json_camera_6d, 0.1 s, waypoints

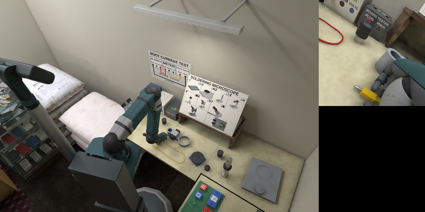R 20 275 1595, 0 62 78, 72 -54 43, 12, tips 17 27 107, 17 66 108, 7 43 74. Base. Camera 2156, -9 -69 -72
{"arm": {"position": [0.020, 0.275, 1.595], "rotation": [-0.695, -0.561, 0.450, 0.719, -0.545, 0.431], "gripper": 0.012, "thumb": [0.017, 0.027, 0.107], "index": [0.017, 0.066, 0.108], "middle": [0.007, 0.043, 0.074]}, "base": [0.000, 0.000, 0.000]}

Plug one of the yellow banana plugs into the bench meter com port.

{"arm": {"position": [0.020, 0.276, 1.596], "rotation": [-0.695, -0.558, 0.454, 0.719, -0.546, 0.430], "gripper": 0.011, "thumb": [0.017, 0.028, 0.106], "index": [0.017, 0.065, 0.107], "middle": [0.007, 0.043, 0.074]}, "base": [-0.001, 0.000, 0.000]}
